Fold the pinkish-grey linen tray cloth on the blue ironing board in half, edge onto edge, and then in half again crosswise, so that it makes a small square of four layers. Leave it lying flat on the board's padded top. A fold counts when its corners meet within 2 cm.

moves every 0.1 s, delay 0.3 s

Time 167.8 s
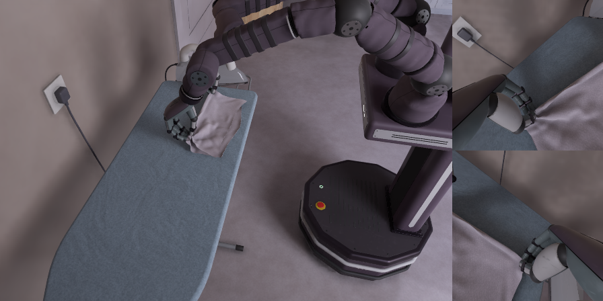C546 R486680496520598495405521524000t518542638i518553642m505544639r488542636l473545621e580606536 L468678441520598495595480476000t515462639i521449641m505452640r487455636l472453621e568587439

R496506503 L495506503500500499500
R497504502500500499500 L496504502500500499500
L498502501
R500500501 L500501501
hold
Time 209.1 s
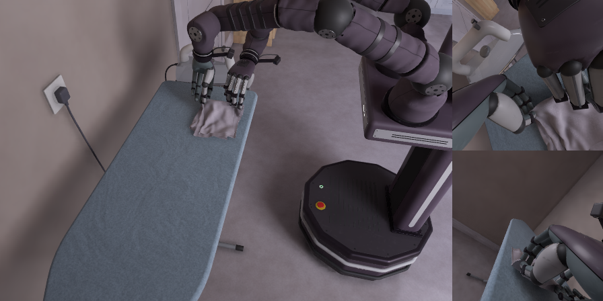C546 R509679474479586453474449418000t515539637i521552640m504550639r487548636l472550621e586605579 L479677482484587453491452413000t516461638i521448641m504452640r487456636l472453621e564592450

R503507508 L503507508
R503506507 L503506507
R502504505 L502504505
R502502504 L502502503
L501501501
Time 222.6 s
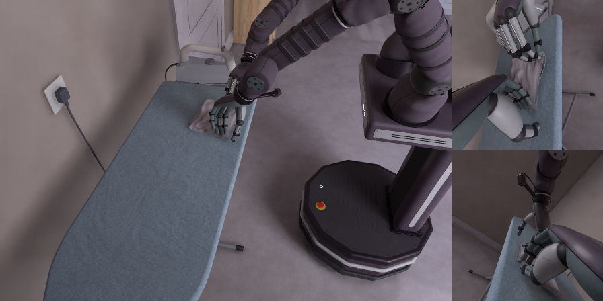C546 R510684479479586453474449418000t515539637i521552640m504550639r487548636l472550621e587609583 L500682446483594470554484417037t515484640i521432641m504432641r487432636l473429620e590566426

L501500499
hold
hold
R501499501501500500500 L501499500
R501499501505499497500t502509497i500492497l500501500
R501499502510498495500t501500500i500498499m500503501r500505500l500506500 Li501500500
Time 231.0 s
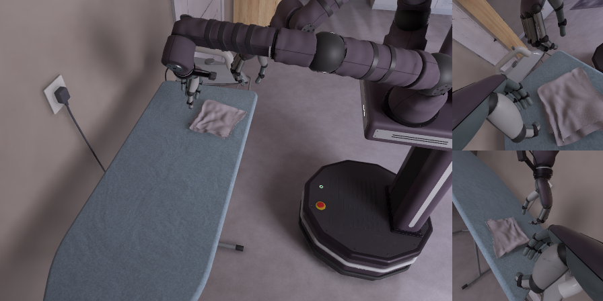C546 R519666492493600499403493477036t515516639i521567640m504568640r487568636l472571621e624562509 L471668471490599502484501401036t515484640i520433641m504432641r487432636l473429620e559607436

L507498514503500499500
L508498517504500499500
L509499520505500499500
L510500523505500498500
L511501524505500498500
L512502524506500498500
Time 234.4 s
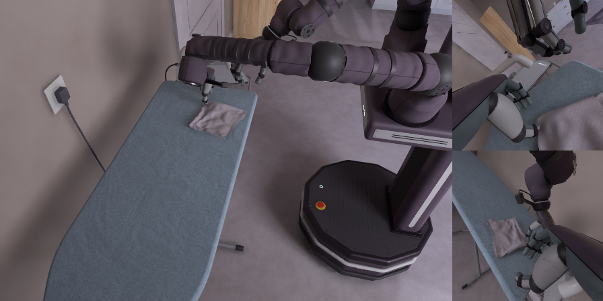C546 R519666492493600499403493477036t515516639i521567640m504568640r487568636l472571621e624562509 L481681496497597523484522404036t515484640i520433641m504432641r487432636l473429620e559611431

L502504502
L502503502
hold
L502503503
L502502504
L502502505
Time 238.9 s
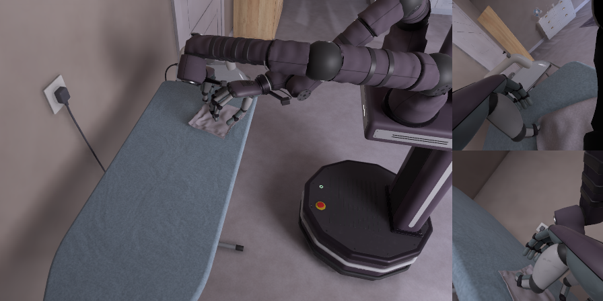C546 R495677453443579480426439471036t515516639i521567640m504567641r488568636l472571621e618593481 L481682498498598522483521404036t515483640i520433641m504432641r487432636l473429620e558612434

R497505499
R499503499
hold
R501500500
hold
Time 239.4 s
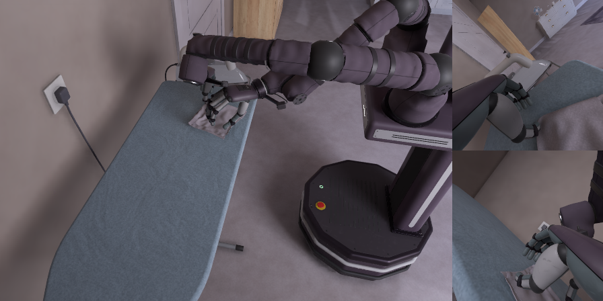C546 R492680451443580480426440471036t515516639i521567640m504567641r488569636l472571621e616596481 L481682498496597522484521404036t515484639i520433641m504432641r487432636l473429620e559611433

hold
R501501501
R501503501
R502505501 Lt501500501
R502504501
R502503501
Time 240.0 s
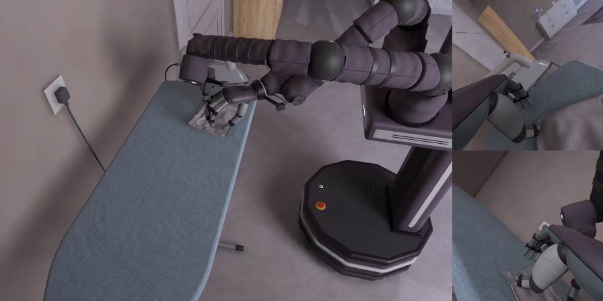C546 R492681451443580480426440471036t515516639i521567640m504567641r488569636l472571621e616597480 L481682498496597522484521404036t515484639i520433641m504432641r487432636l473429620e559611433

R501501501 Lt500501500
hold
hold
hold
hold
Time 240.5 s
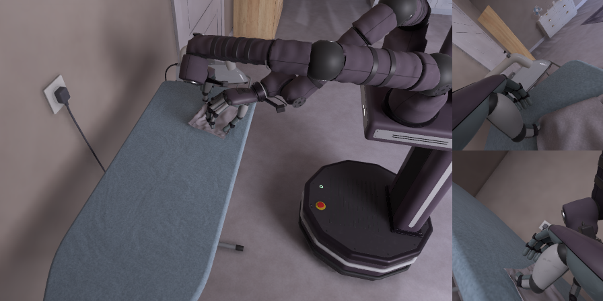C546 R492682451443580480426440471036t515516639i521567640m504567641r488569636l472571621e615598480 L481682498496597522484521404036t515484640i520433641m504432641r487432636l473429620e559611433

hold
R500499501
R500500500
hold
hold
R500500501
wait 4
R501499500
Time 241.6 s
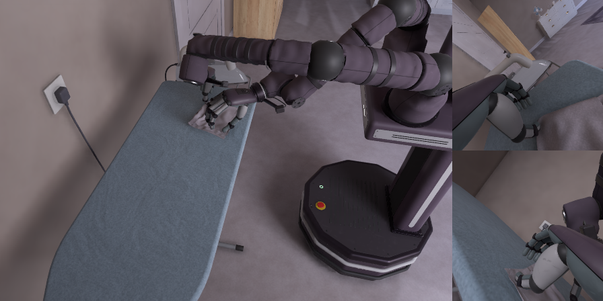C546 R492683451443580480426440471035t515517639i521567640m504567641r488569636l472571621e615599480 L481682498496597522484521404036t515484640i520433641m504432641r487432636l473429620e559611433

hold
R500500499
R500499498
R499499497
Rt500499500
R500499497
R500499498
R499500497t500499501
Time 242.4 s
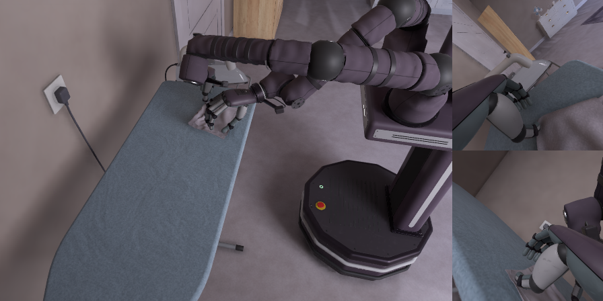C546 R491683450443580480426440471035t515517639i521567640m504567641r488569636l472571621e615600480 L481682498496597522484521404036t515484640i520433641m504432641r487432636l473429620e559611433

R499500497
R499500497
hold
R500499498
hold
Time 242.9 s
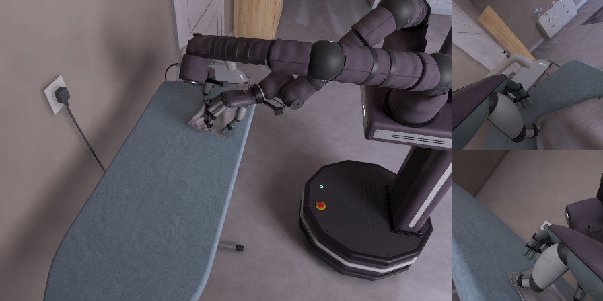C546 R491683449443580480426440471035t514517640i521567640m504567641r488569636l472571621e615600480 L481682498496597522484521404036t515484640i520433641m504432641r487432636l473429620e559611433

Rt501498500
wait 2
Rt502498500
R501500500
R501500499
Rt502498500
R501499498
R500499498
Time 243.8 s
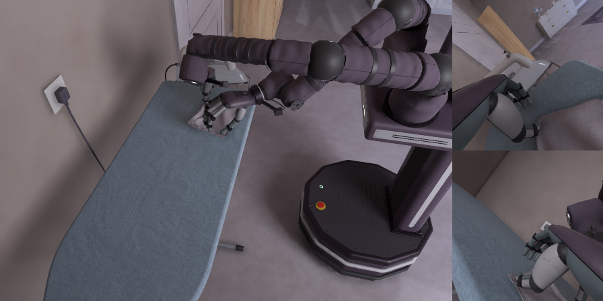C546 R490683448443580480426440470036t515517640i521567640m504567641r488569636l472571621e615601479 L481682498496597522484521404036t515484640i520433641m504432641r487432636l473429620e559611433

R500499498t501498500
R500499498
R501499498
hold
R501499499t500499500
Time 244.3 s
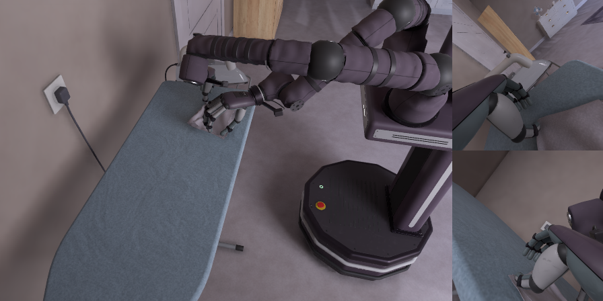C546 R490683447443580480426440471036t516516639i521567640m504567641r488569636l472571621e615602479 L481682498496597522484521404036t515484640i520433641m504432641r487432636l473429620e559611433

hold
hold
hold
R501497501t500501500
R501494501
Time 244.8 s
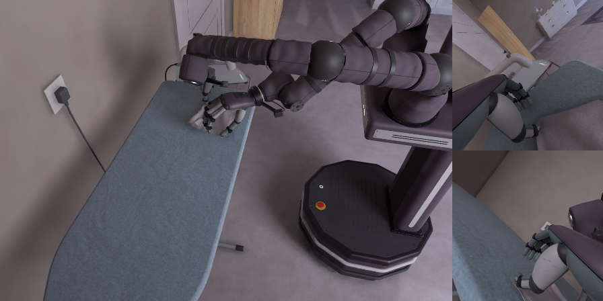C546 R490683446443580480426440471037t516515639i521567640m504567641r488569636l472571621e615602478 L481682498496597522484521404036t515484640i520433641m504432641r487432636l473429620e559611433

R502491502t499501500
R503488503
R504487504
R505486504
R507487505
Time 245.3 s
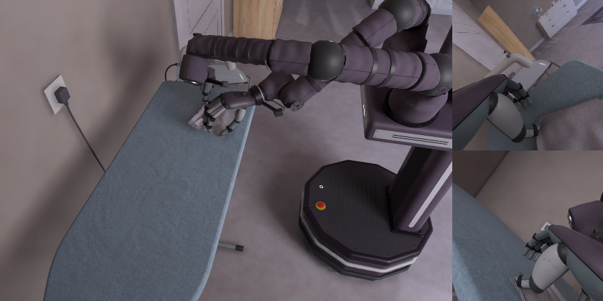C546 R490682446443580480426440471036t515516639i521567640m504567641r488569636l472571621e616601479 L481682498496597522484521404036t515484640i520433641m504432641r487432636l473429620e559611433

R508488506
R508488506
R507489506
R505491505
hold
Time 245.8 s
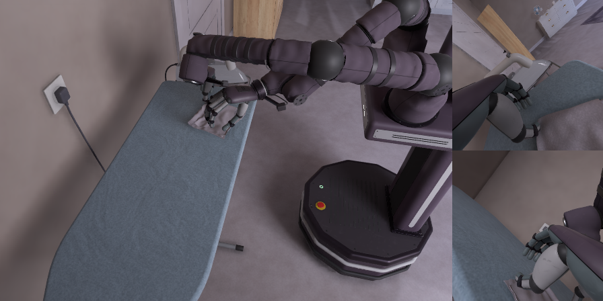C546 R492677448443580480426440471036t515516639i521567640m504567641r488569636l472571621e617597480 L481682498497598521484520403037t515484640i520433641m504432641r487432636l473429620e559611433

Lt500499500
hold
hold
R501497501 L501500500
R503497500 L501497500
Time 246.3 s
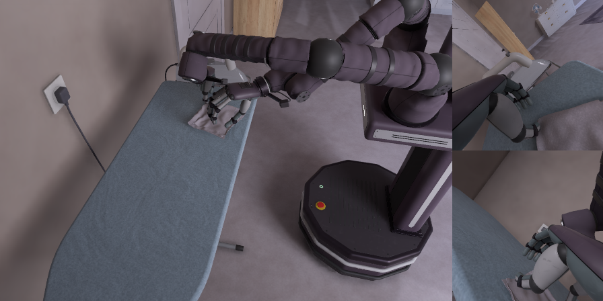C546 R494676449443580480426440471036t515516639i521567640m504567641r488569636l472571621e619594480 L481682498498598519484518403036t514483640i520433641m504432641r487432636l473429620e559610434

R504499499 L501494499t501500500
R506500499 L501492499
R508502498 L501490498
R510503498 L501488498
R511503498 L500487497500500501500
R513503499 L500487497499500501500
R515503499 L500487496498500501500
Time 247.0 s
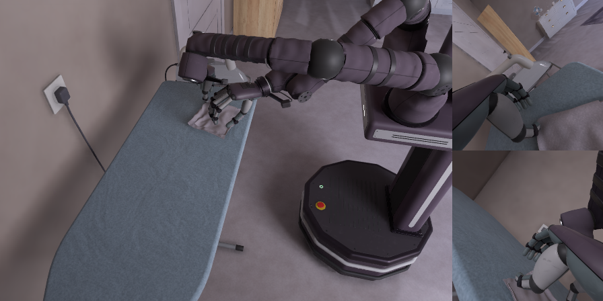C546 R495676448443580480426440471036t515516639i521567640m504567641r488569636l472571621e620594480 L481680497497598522484521404036t515483640i520433641m504432641r487432636l473429620e559610433

R517502500 L499487495497500501500
R519502502501501498500 L498486493497500502500
R521501503501502496500 L497486492497500502500
R522500506502503494500 L497487490497500502500
R523499508502503494500 L497489489497500502500
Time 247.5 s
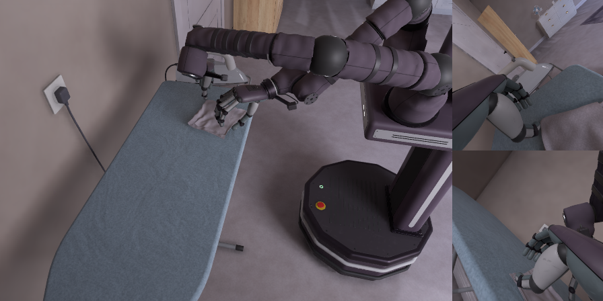C546 R500677448443580480426440471036t515516639i521567640m504567641r488569636l472571621e623593478 L481676496496598521484520403036t515483640i520433641m504432641r487432636l473429620e560607432

R523498510502503494500 L496490488497500502500
R524497513502503494500 L495490486497500502500
R525496515502503494500 L494491485497500501500
R525495518502504494500 L494492483496500501500
R524494520502503494500 L494494482496500501500
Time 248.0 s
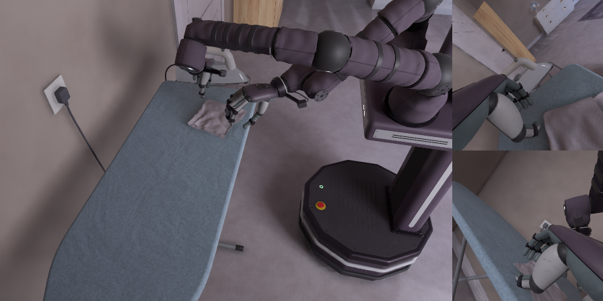C546 R509678450448584483421446472036t515516639i521567640m504567641r488569636l472571621e629588477 L479671491493598517483515403036t515483640i520433641m504432641r487432636l473429620e561604432

R523493522501503494500 L494495481497500502500
R522493524501503494500 L493496481497499502500
R521492525501503495500 L493497480
R519491526502503495500 L494497481497500501500
R517491526502502496500 L494498481497500501500
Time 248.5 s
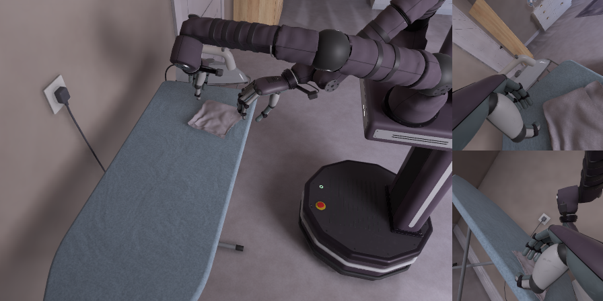C546 R519676457455588487416453474036t515516639i521567640m504567641r488569636l472571621e636581480 L476668484492599512483510402036t515483640i520433641m504432641r487432636l473429620e561604433

R514492525501502496500 L494499483
R512492524501502496500 L495500484498500501500
R511493522 L496500485498500501500
R510494520501501497500 L497499487
R507495514 L498499491
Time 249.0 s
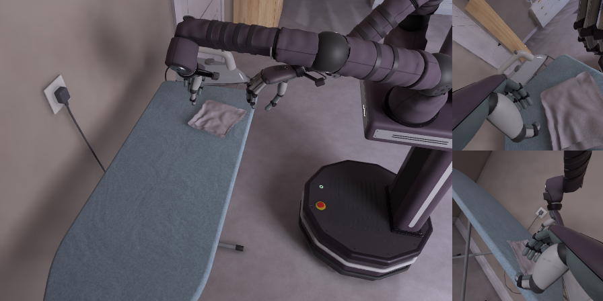C546 R527674468460591491412459477036t515516639i521567640m504567641r488569636l472571621e640573485 L472668475490599509483507402036t515483640i520433641m504432641r487432636l473429620e560606434

hold
R502499504
hold
L502499501
hold
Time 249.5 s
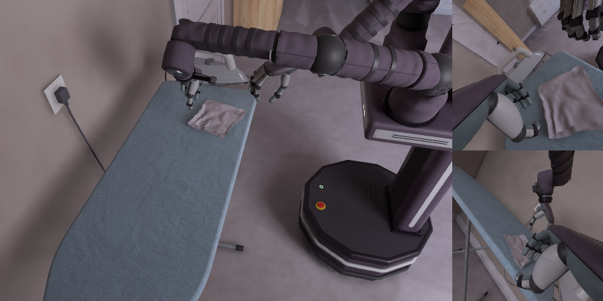C546 R530672475463593492410463478036t515516639i521567640m504567641r488569636l472571621e641568490 L471668470489599507483505402036t515483640i520433641m504432641r487432636l473429620e559608434

hold
L504498499499498501500
L506498497499496501500
L510498493498494502500
L513499491497492502500
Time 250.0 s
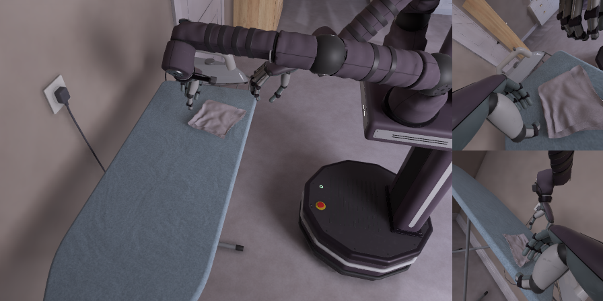C546 R530672475464593492410463478036t515516639i521567640m504567641r488569636l472571621e641567490 L471668470489599507483505402036t515483640i520433641m504432641r487432636l473429620e559608434

L517499488496490503500
L520500486496488503500
L523500483496486503500
L526500481495484503500
L528501480494482503500
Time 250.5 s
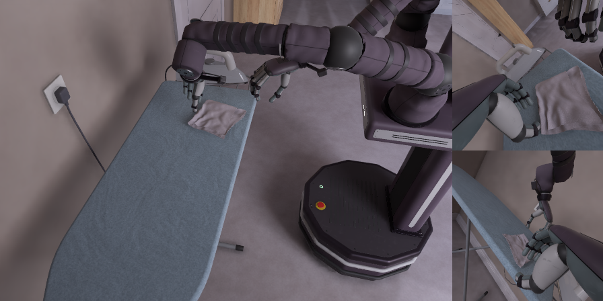C546 R530672475464593492410463478036t515516639i521567640m504567641r488569636l472571621e641567490 L475668467486599501493501400036t515483640i520433641m504432641r487432636l473429620e565599426

L529502480494481504500
L528504479493481504500
L527505480493481504500
L525508481493481504500
L524510484493481504500
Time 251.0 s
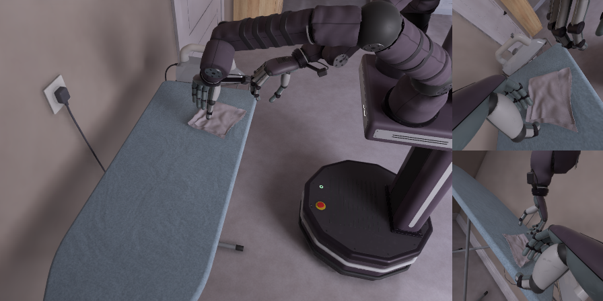C546 R530672475464593492410463478036t515516639i521567640m504567641r488569636l472571621e641567490 L484669458482598490518493402036t515483640i520433641m504432641r487432636l473429620e577582418

L521512486494481504500
L518513489494483504500
L514514491495486504500
L510515494496490503500
L507514496
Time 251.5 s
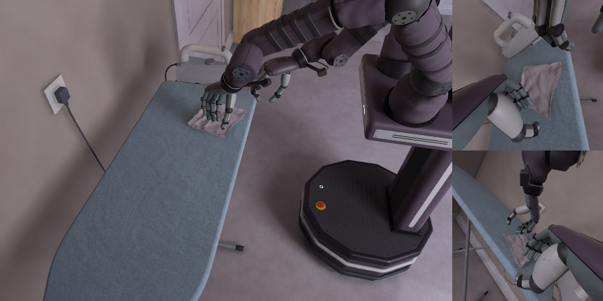C546 R530672475464593492410463478036t515516639i521567640m504567641r488569636l472571621e641568490 L494673450482595476544486411036t515483640i520433641m504432641r487432636l473429620e588569421

L505514498
L504512499
L503509499
L502505500
hold
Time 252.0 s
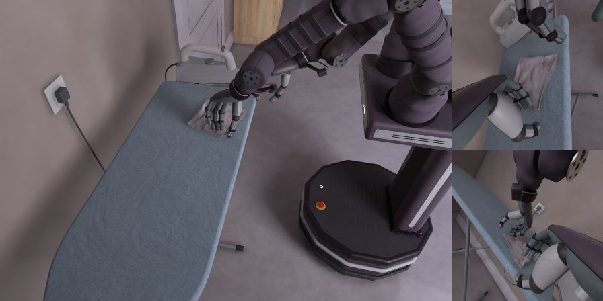C546 R530672475464593492410463478036t515516639i521567640m504567641r488569636l472571621e641568490 L497680447482594470554484417036t515483640i520433641m504432641r487432636l473429620e590566428

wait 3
L501500501
L501501501
L501501500
L501502500i501500500
L501501499
